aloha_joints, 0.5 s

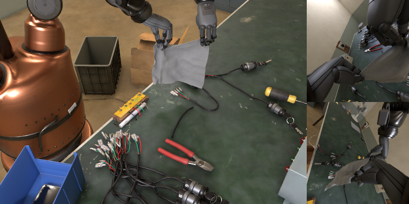R joints -75 61 -45 84 49 28 -33, 435 272 228, 0 0 -100, 71 71 0, 0, tips 11 34 106, 15 44 106, 3 42 106, -11 38 102. L joints 52 36 43 80 -11 50 -64, 536 349 230, 0 1 -100, -71 71 0, 0, tips 10 -33 105, 15 -43 106, 4 -44 106, -11 -39 103. Torso joints 78. Camera 933 -371 755, -47 55 -69, 79 61 -5
[0.904, 0.628, 0.749, 1.389, -0.199, 0.876, -1.111, 0.00, 0.010, -0.033, 0.105, 0.015, -0.043, 0.106, 0.004, -0.044, 0.106, -0.011, -0.039, 0.103, -1.312, 1.072, -0.779, 1.474, 0.853, 0.496, -0.578, 0.00, 0.011, 0.034, 0.106, 0.015, 0.044, 0.106, 0.003, 0.042, 0.106, -0.011, 0.038, 0.102, 0.078]

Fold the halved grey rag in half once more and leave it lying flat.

[0.903, 0.628, 0.749, 1.388, -0.199, 0.877, -1.111, 0.00, 0.014, -0.054, 0.097, 0.016, -0.031, 0.101, 0.004, -0.037, 0.103, -0.011, -0.039, 0.103, -1.313, 1.072, -0.779, 1.474, 0.853, 0.496, -0.578, 0.01, 0.014, 0.058, 0.097, 0.016, 0.029, 0.100, 0.004, 0.035, 0.103, -0.011, 0.038, 0.102, 0.078]
